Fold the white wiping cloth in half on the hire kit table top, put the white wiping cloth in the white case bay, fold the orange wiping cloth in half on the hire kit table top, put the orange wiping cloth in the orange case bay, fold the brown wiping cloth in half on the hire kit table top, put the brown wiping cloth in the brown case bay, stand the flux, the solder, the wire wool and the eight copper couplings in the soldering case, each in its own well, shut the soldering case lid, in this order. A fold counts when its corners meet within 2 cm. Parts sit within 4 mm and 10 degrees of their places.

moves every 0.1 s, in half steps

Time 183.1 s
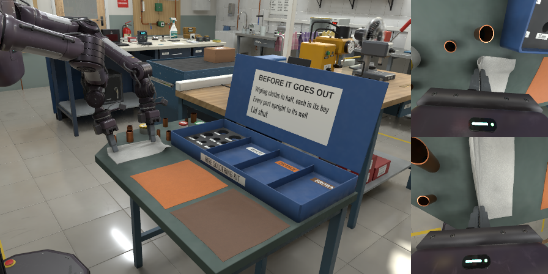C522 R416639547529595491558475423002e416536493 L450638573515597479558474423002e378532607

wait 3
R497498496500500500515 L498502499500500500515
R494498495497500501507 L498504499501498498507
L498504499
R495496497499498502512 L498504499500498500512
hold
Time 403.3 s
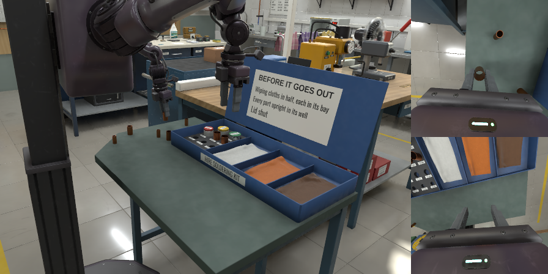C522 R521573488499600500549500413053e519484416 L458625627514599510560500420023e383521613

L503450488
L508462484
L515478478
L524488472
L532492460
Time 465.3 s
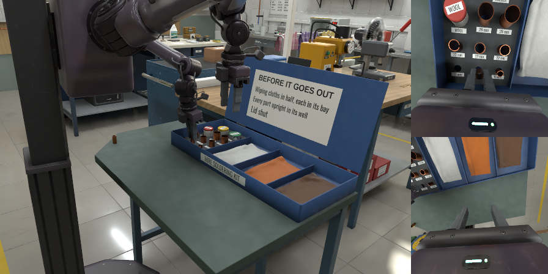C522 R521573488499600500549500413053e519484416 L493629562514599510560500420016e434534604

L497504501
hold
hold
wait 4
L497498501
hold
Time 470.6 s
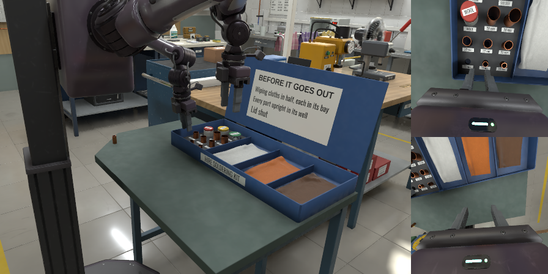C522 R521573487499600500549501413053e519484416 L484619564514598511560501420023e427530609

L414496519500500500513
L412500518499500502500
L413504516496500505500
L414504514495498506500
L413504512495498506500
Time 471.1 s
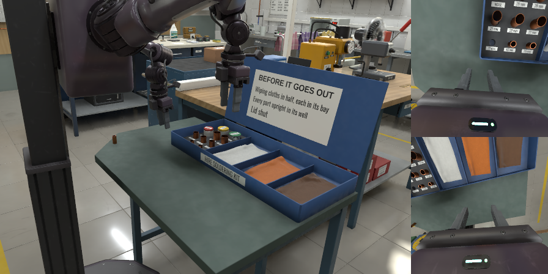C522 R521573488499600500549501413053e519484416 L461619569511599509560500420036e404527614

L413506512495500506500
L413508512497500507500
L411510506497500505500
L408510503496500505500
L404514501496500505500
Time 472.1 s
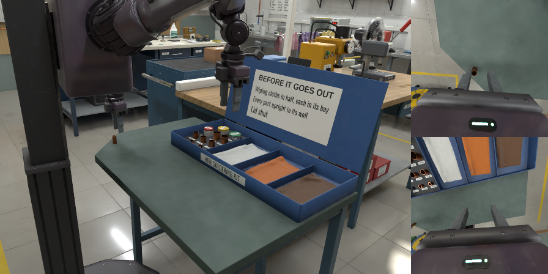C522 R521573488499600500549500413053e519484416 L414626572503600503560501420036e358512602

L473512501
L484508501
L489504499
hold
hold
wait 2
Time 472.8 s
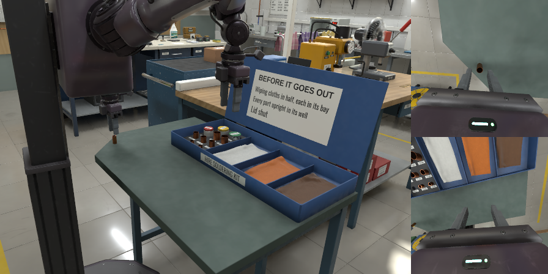C522 R521573488499600500549500413053e519484416 L410628572503600503560501420036e354511600

L500500496
hold
hold
hold
L501504498
L501510498498500499500
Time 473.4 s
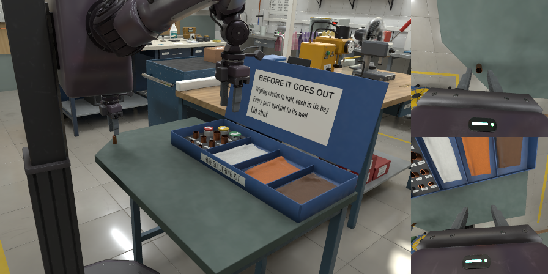C522 R521573488499600500549500413053e519484416 L410629572503600503560500420036e355511600

L498516499
L496518498
L497518496
L497516496
L498514499
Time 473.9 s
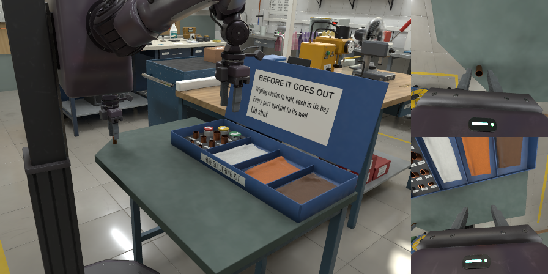C522 R521573488499600500549500413053e519484416 L410634572503600502560500420036e358513602

L500514500
L498510499
L498504499
hold
L497500496
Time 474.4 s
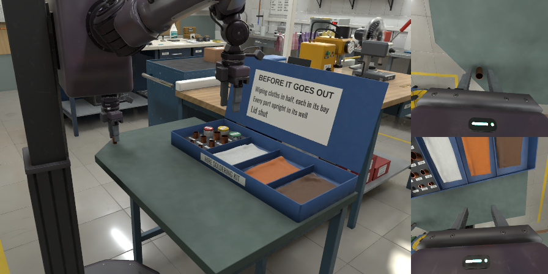C522 R521573488499600500549500413053e519484416 L410636572503600502560500420036e360515603

hold
hold
L500498500500500500497
L500498500500500500496
L498500499500500500508
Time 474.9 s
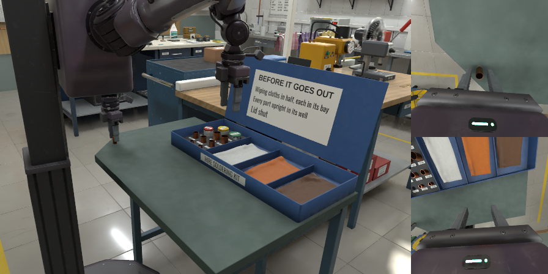C522 R521573488499600500549500413053e519484416 L410636572503600502560500420036e360515603

L499500497
L499500497500500500497
L499498497500500500497
hold
hold
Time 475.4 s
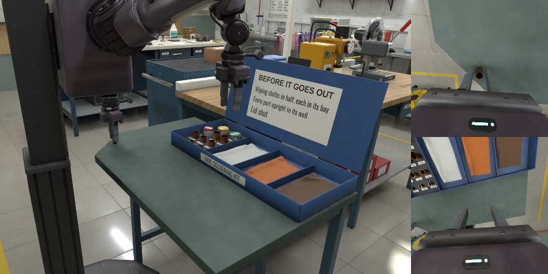C522 R521573488499600500549500413053e519484416 L410636572503600501560500420029e360515603

L498500499502500501497
hold
L499498497500500500497
hold
L498500499500500500497
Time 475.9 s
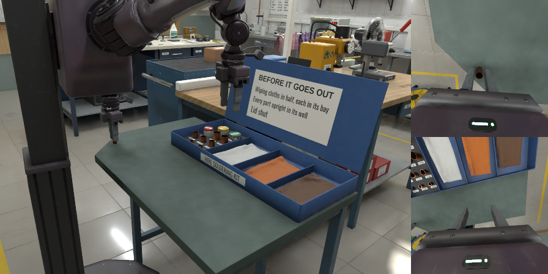C522 R521573488499600500549500413053e519484416 L410636572502600502560500420020e360515604

L498500499
L499498497500500500497
L501498498
L500500500501500498497
hold
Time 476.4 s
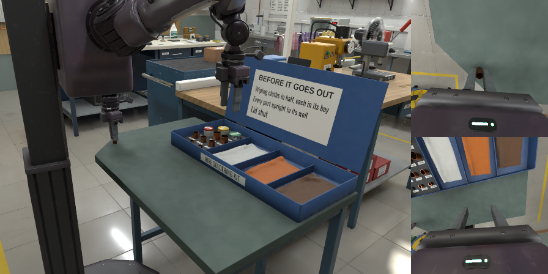C522 R521573488499600500549500413053e519484416 L410636572503600502560500420016e360515603

hold
L499500497
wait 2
L499490497
L501480498
L512470499499500502500
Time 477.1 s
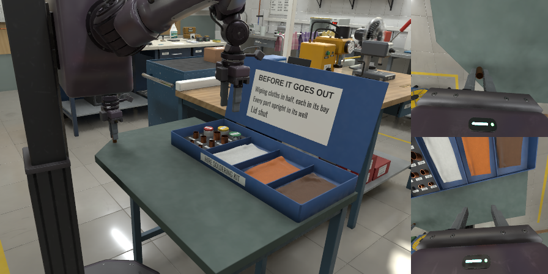C522 R521573488499600500549500413053e519484416 L410634572503600502560500420016e358514603

L525464499
L547464500
L562468500
L567472503
L564474499
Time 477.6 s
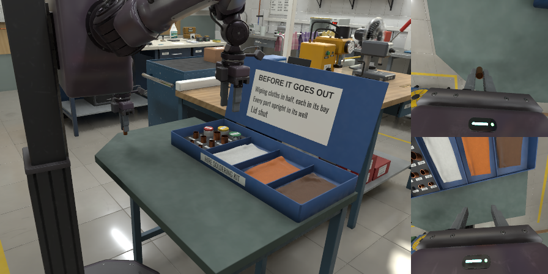C522 R521573488499600500549500413053e519484416 L423625573502600501560500420016e367518607

L563474499
L563474499
L563478497
L567484499e577510519
L570490502e579506515
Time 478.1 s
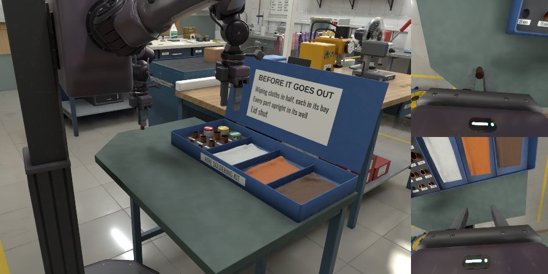C522 R521573488499600500549500413053e519484416 L441619573502600501560500420016e385523613

L572492501
L585494498
L598496500
L600498499
L596498499501500498500
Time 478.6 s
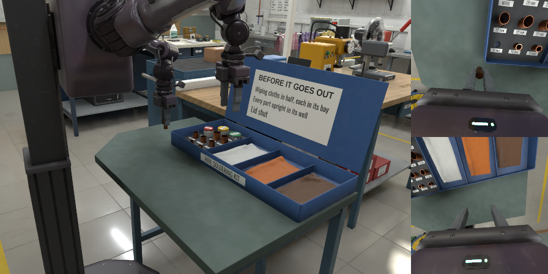C522 R521573488499600500549500413053e519484416 L466618573502600501560500420016e409526614

L580498498e573500486
L563500499
L543512498
L527526499
L512534499
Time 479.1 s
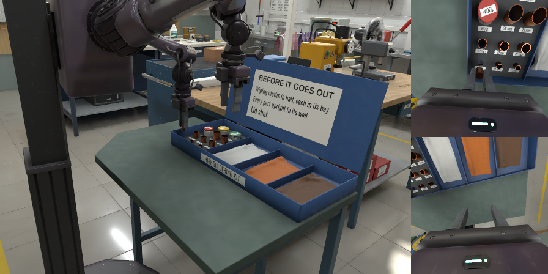C522 R521573488499600500549500413053e519484416 L482621573502600502560500420016e423527610

L504536500
L500532500
L498526499
L499516497
L499510497
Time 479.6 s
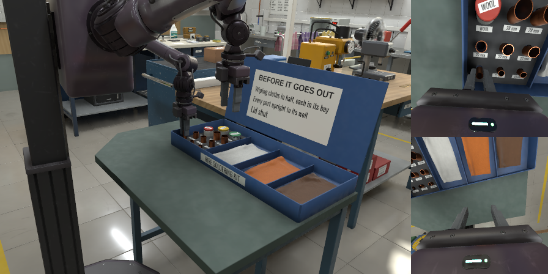C522 R521573488499600500549500413053e519484416 L483630573502600502560500420016e425531609

hold
hold
hold
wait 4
L496500498
hold
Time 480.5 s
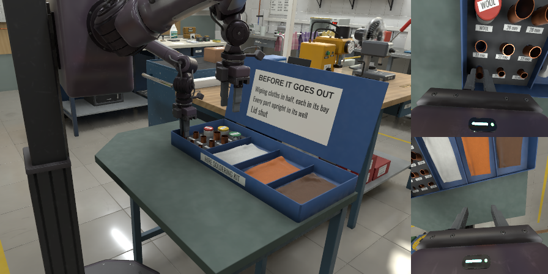C522 R521573488499600500549500413053e519484416 L483630573502600502560500420016e425532609

L496504498
L498506499
L498506499
L498504499
L498504499
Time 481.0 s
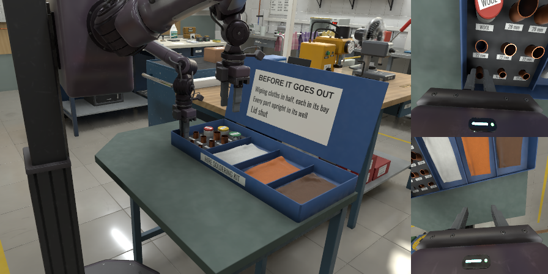C522 R521573488499600500549500413053e519484416 L483632573502600502560500420016e425532609

L498504499
L498506499
L498506499
L498506499
L500504500
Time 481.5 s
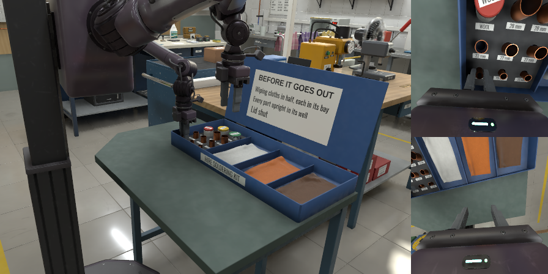C522 R521573488499600500549500413053e519484416 L483634573502600502560500420016e425533608

L498504499
L498504499
L498506499
L498506499
hold
L498498499
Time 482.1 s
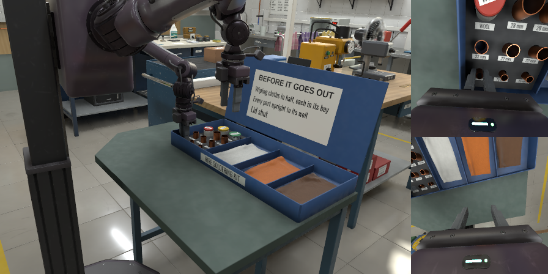C522 R521573488499600500549500413053e519484416 L483635573502600502560500420016e425534608

hold
hold
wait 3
L498500499500500500507
hold
hold
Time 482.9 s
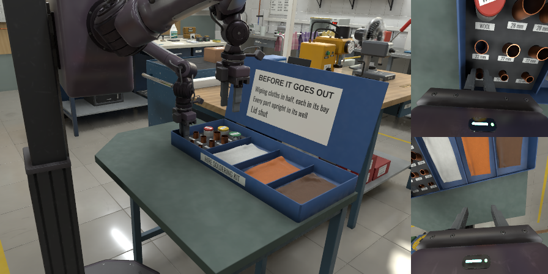C522 R521573488499600500549500413053e519484416 L483635573502600502560500420016e425534608

hold
hold
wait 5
L497498501
hold
hold
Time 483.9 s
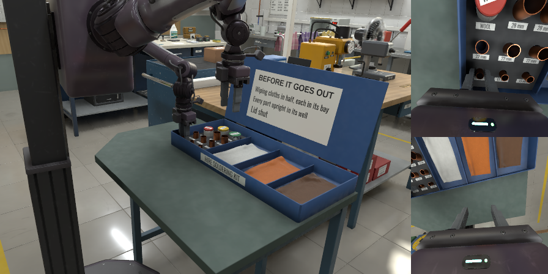C522 R521573488499600500549500413053e519484416 L483635573502600502560500420023e425534608

hold
L498490499
L498478499
L498468499
L498462499
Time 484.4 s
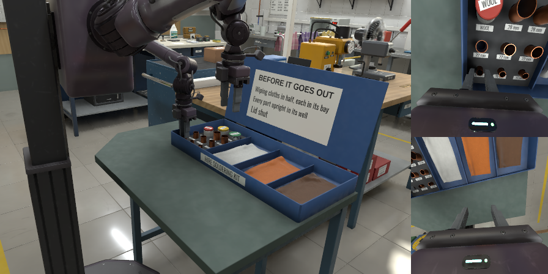C522 R521573488499600500549500413053e519484416 L483630573503600502560500420023e424532609

L498460499
L498458499
L498458499
L498460499
L500466500
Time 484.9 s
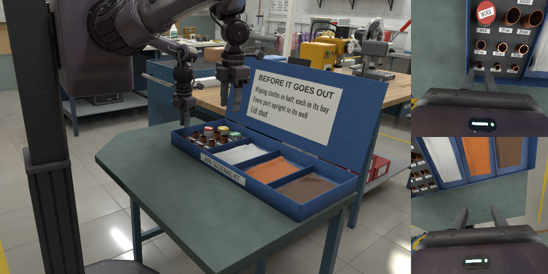C522 R521573488499600500549500413053e519484416 L483619573502600502560500420023e423528610

L498476499
L498488499
hold
L498498499
hold
L498496499501502498504e504490500
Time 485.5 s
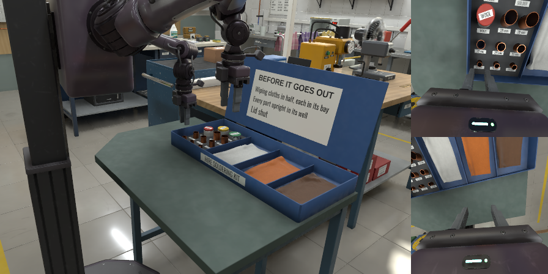C522 R521573488499600500549500413053e519484416 L483617573502600502560500420023e423527611

L503484504501506498500e509478500
L509466509503512499512e510462502
L519446511504522497500e513446502
L524432514504528495514e513436500
L525430516506530496500e511430496
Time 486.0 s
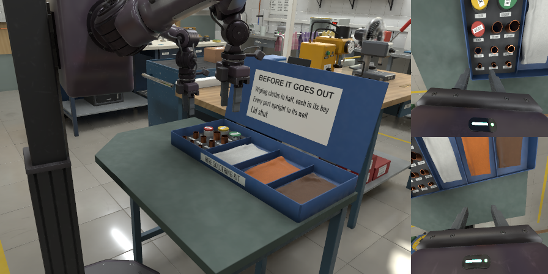C522 R521573488499600500549500413053e519484416 L488604576506600504545501410044e424515611

L525432516507530494500e511430492
L527434517509530495500e509440491
L530436516509530495500e510440487
L528442515509530495500e508438484
L524444514509530495504e506446483
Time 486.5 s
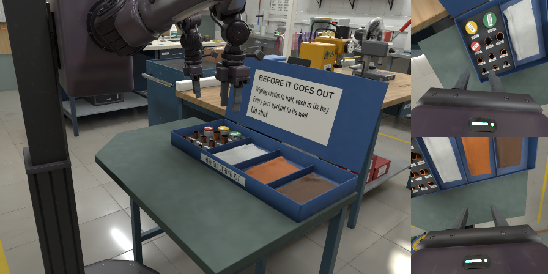C522 R521573488499600500549500413053e519484416 L496587581513599510517507402044e426497608

L524444514511530496500
L524444516512530494500
L524448516513530495500
L524450516513528495504
L524450516513528495504
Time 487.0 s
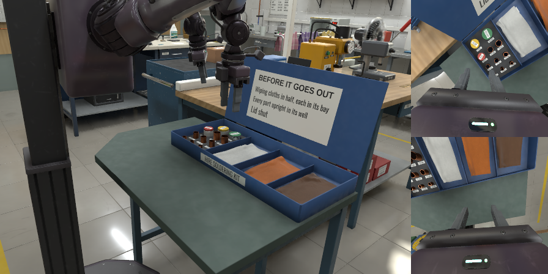C522 R521573488499600500549500413053e519484416 L503572586520597516489519402044e425488606

L525450516513528495504
L529452518513528495497e504474486
L529454518515528496500
L530454521515526496500
L532454522515526496500
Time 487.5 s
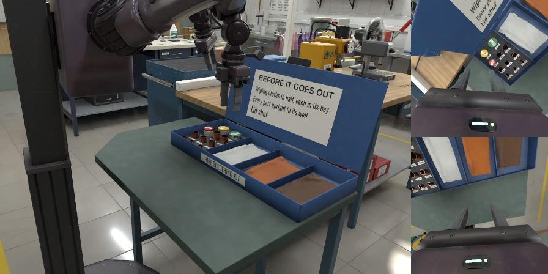C522 R521573488499600500549500413053e519484416 L512560591529593522465532412045e424482603

L536452526515528496500
L542448529520530496500
L545446530521530497500
L547448531521528497500
L547454531520526496500e517482482
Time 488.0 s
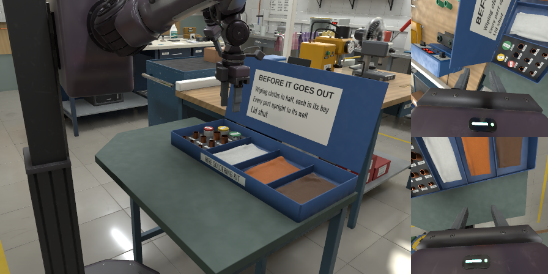C522 R521573488499600500549500413053e519484416 L525546600539587530444548432045e427477600

L549462532520524496500
L545474530517520497500
L541490530512514497500
L538496531510510498500
L535496530507508499500
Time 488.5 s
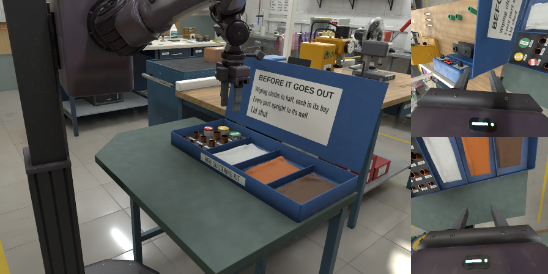C522 R521573488499600500549500413053e519484416 L537541609545583534435556448045e432476596

L527496522505506498500
L517498515
L507498508
hold
hold
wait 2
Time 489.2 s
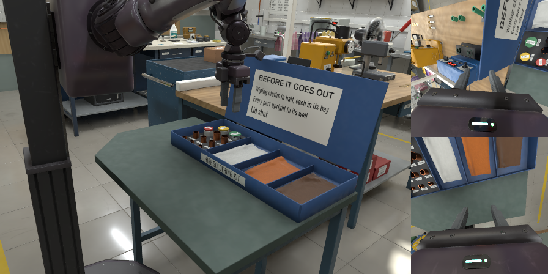C522 R521573488499600500549500413053e519484416 L541541612546582534435557451045e435477595

L500506500
L503514504
L505522504
L506526505
L506528507502500501500
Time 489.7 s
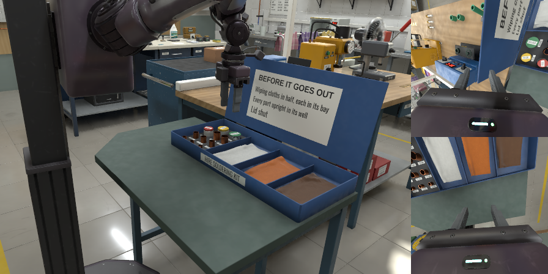C522 R521573488499600500549501413053e519484416 L543546613546582535435558450045e437479596

L506530507
L507528508
L507528508
L508528506
L506528505
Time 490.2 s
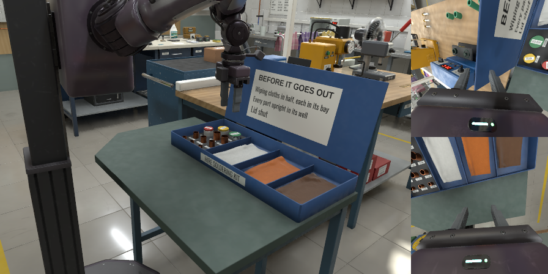C522 R521573488499600500549500413053e519484416 L545555615545582535435557451045e440484596

L505522504
L503516504
L499506502
hold
hold
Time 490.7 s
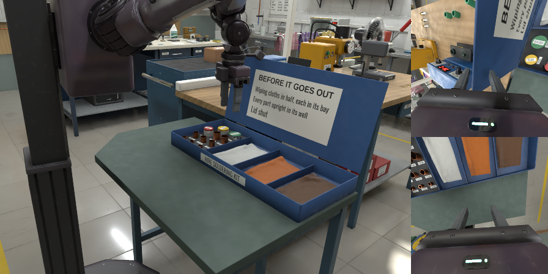C522 R521573488499600500549500413053e519484416 L546559616546582535435558451045e441486596

hold
L496498500500500500493
L495498497
L491498496
L487496494500500500504
L488494492
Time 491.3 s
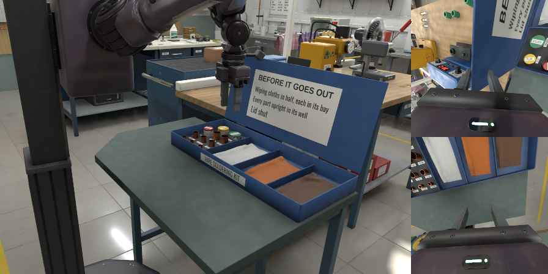C522 R521573488499600500549501413053e519484416 L545558615545582535434557451038e440486597

L489494490
L489496490499502497500
L489498490
L488498492500500500500
L488498492
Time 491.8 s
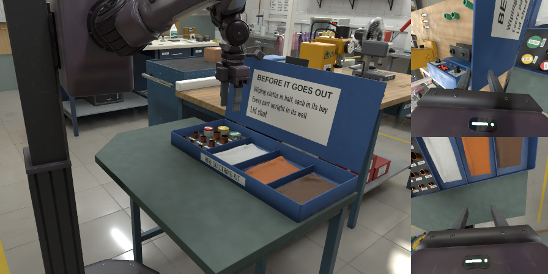C522 R521573488499600500549500413053e519484416 L543557613546581535435558451039e438485598

L488498492
L486498491
L486498491
L488498492501500498500
L488498492
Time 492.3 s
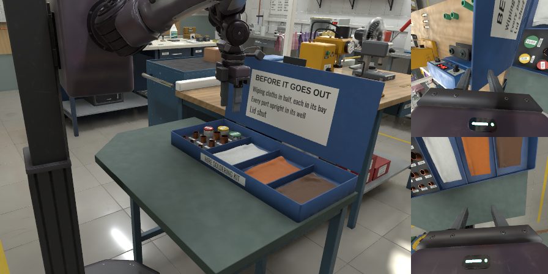C522 R521573488499600500549501413053e519484416 L540557611547581535435559451039e436484599

L488498492
L488498492
L488498492
L488498492
L492498494e503494495
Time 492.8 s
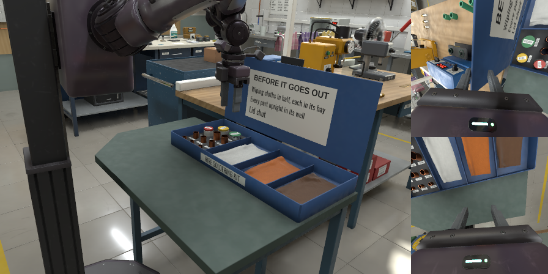C522 R521573488499600500549500413053e519484416 L538557609547581535435559451038e434484600

hold
hold
L496498498
L488500492
L477500487503500499500
